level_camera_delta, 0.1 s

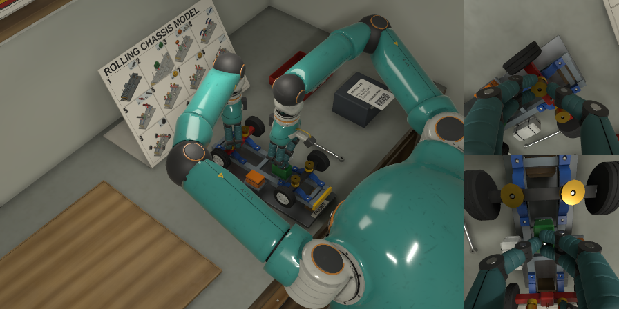R 114 1208 1074, 0 100 0, -62 0 -78, 0, tips 0 -9 144, 12 5 144, -12 5 144. L -19 1199 1137, 0 100 -1, -23 1 97, 11, tips 0 14 145, 12 -13 146, -12 -15 146. Base. Camera 1315, -1 74 67, 100 1 0

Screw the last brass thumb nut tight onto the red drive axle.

R499507498499500500500t500500501i500503502m500503502 L501499501500554500489t500474486i500521490m500521490 B500500500
